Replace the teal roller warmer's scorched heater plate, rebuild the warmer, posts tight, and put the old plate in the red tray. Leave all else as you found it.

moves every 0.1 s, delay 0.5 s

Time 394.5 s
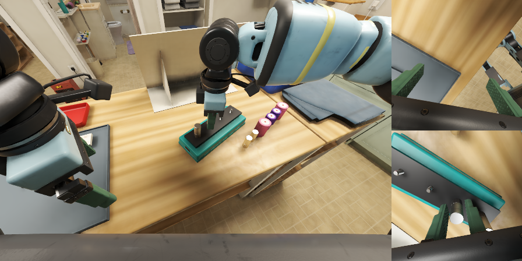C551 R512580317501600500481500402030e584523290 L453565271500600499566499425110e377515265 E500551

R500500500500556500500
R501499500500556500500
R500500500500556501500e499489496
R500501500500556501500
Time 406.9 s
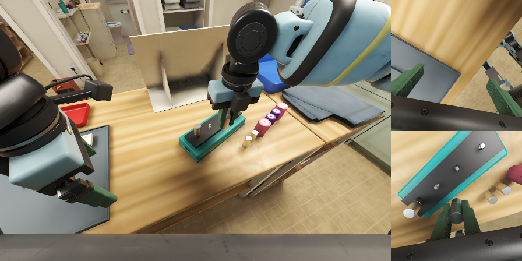C551 R524574311500600501599500515019e597527286 L453566271500600499566499425110e377515265 E500551

R505528497500525500500
R502521499500514500500
R500513500
R500506500
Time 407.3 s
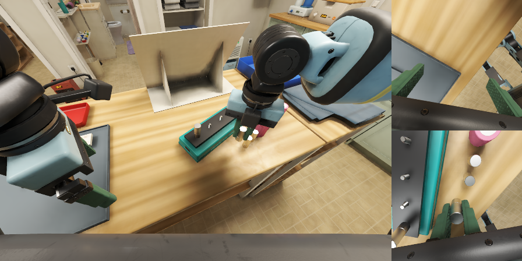C551 R534583304500600501585500447019e608530281 L453565271500600499566499425110e377515265 E500551

R500502500500500500500
hold
hold
R500500500500500500517
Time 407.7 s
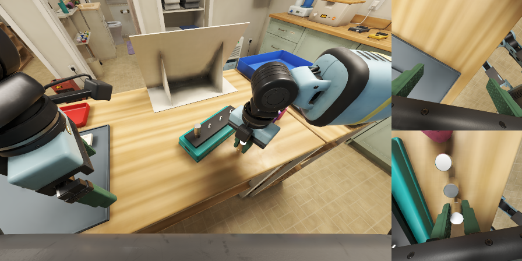C551 R536593303500600501566500424019e610534280 L453566271500600499566499425110e377515265 E500551

hold
hold
hold
R499495500
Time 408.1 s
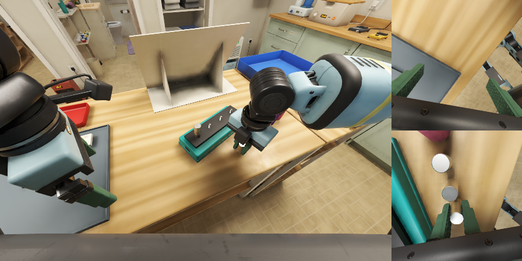C551 R536595303500600501565500424019e610535281 L453566271500600499566499425110e377515265 E500551

R499488500
R499478501500502500500
R499470501500507500500e498482498
R498469501500517500500
R496473501500528500500
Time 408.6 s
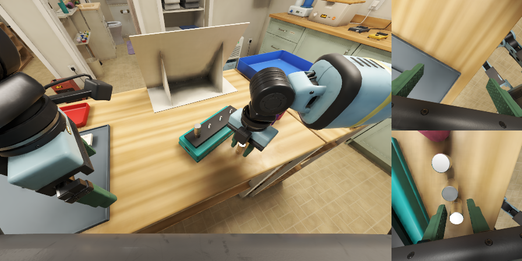C551 R536595303500600501565500424036e610535281 L453566271500600499566499425110e377515265 E500551

R496479501500537500503
R496481501500540500500e493482499
R495482500499541500500
R493484500500541500496
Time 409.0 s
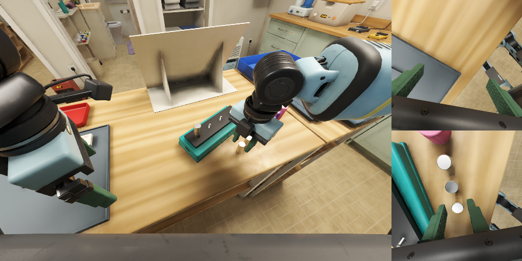C551 R536587303500600501561500421036e609530280 L453566271500600499566499425110e377515265 E500551

R491487501500541500495
R490489502500541500500e489485501
R488492502500541500500e486485502
R485494502500541500500e485487503
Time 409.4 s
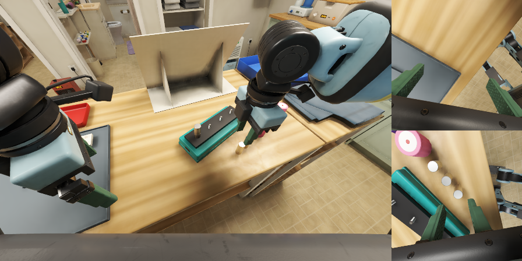C551 R534575303500600501509501400039e607522280 L453566271500600499566499425110e377515265 E500551

R483497503500541500500e483490505
R482498504500540500500e482490505
R481499504500541500500e481489504
R481499504500541501500e481489503
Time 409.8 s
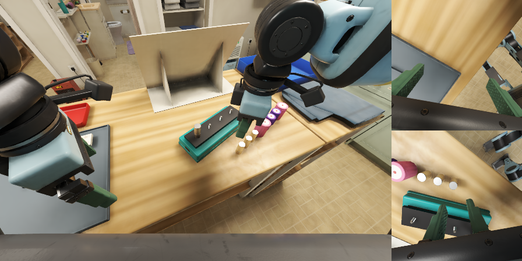C551 R530570303501600500450501413034e602516280 L453566271500600499566499425110e377515265 E500551

R481500504500541501500e481490503
R480500504500541500500e480490503
R480501503500541500500e479490502
R481500504500541500500e480490501
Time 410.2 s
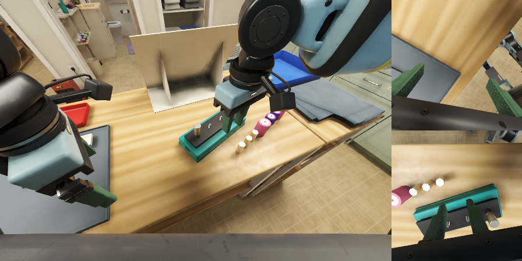C551 R523569304501600500413501450034e596512282 L453566271500600499566499425110e377515265 E500551

R482499504500541500500e480490500
R481500503500541500500e480490499
R482501502501538500500e483497502
R484500502501534500500e486502504
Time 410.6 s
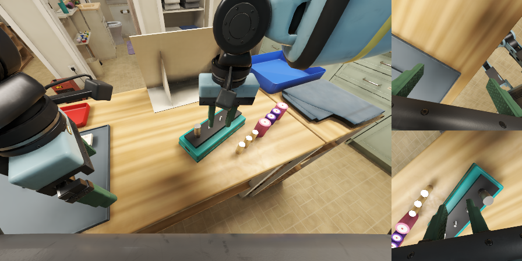C551 R515569306500600499400500509034e587508284 L453566271500600499566499425110e377515265 E500551

R488500502500525501500e491504504
Re496501501
R499500500500503500500
hold
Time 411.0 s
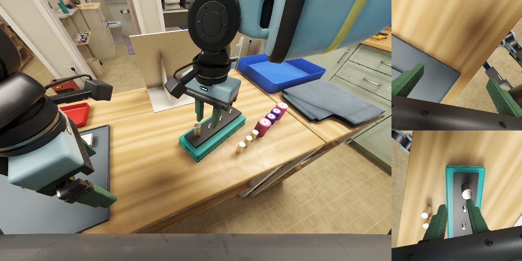C551 R506568308500600499424501565034e578503284 L453565271500600499566499425110e377515265 E500551

hold
R500508500500499500503
R500517500
R501521500500500500495
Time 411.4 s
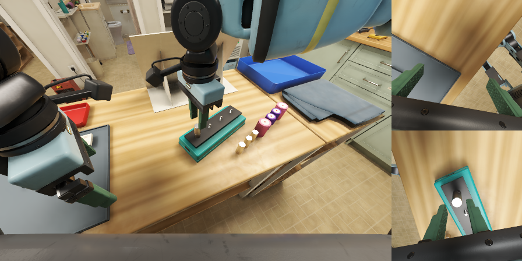C551 R501568309499600499451500587034e574504285 L453566271500600499566499425110e377515265 E500551

R501521500
R500519500
R500515500
R500508500
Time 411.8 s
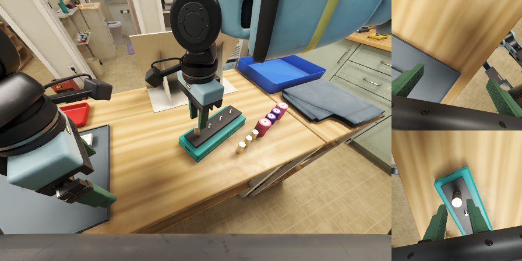C551 R501571309500600499451500587037e574505286 L453565271500600499566499425110e377515265 E500551

hold
R500500500
R500500500500500500480
hold
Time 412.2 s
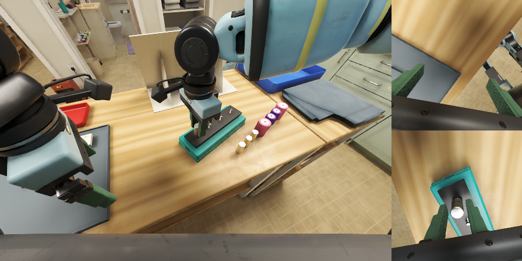C551 R501578309500600499452500588032e574508287 L453565271500600499566499425110e377515265 E500551

hold
hold
R500500499500487500500
R500500499500465500500e502507503
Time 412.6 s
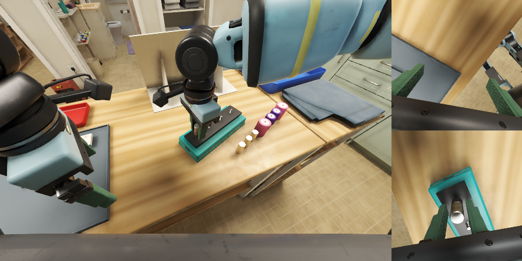C551 R501580309500600499452500587025e574509288 L453565271500600499566499425110e377515265 E500551

R500500499500449500490
R500500499500444500500e503511504
R500500499500443500500
R500500499500443500500e503512504
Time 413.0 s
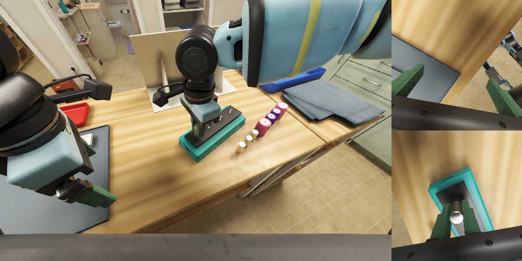C551 R501580309499600499450500587019e574509288 L453565271500600499566499425110e377515265 E500551

R500500499500443500500
R501499499500443500500e501509503
R501499499500443500500
R501499499500443500500e503508502
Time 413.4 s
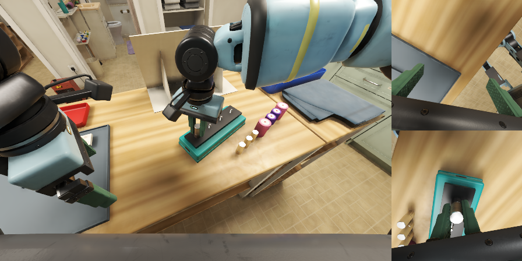C551 R501580308500600499402500522019e575515290 L453566271500600499566499425110e377515265 E500551

R501499499500443500500
R501499499500444500500
R502500499500444500500e503509502
R502500499500443500500
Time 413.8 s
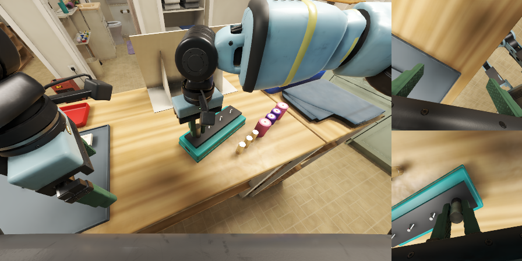C551 R502580308500600500413500451019e576518291 L453566271500600499566499425110e377515265 E500551

R502500500500443500500e502506501
R501500500500443500500
R501500500500443500500
R501500500500444500500e502506501
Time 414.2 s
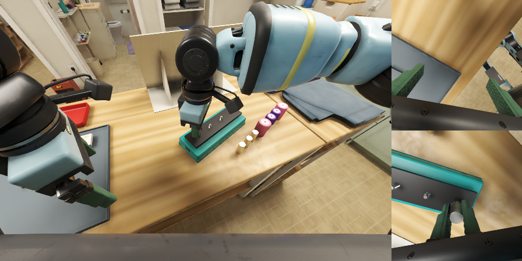C551 R502580309501600500477500403019e577523292 L453566271500600499566499425110e377515265 E500551

R501500500500444500500
R501500501500444500500
R501500501500444500500e502507501
R501500501500444500500
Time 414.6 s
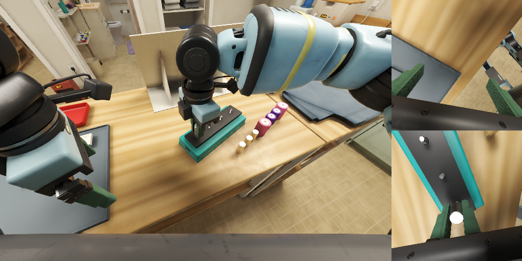C551 R502580309500600500557500418019e577525293 L453565271500600499566499425110e377515265 E500551

R501500501500444500500
R500500500500444500500e500505501
R500500500500456500500
R500500500500478500500
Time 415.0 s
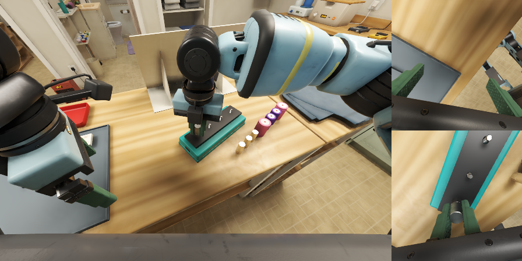C551 R502580309500600501599500487019e577529293 L453566271500600499566499425110e377515265 E500551

hold
R500500500500499500500
hold
hold
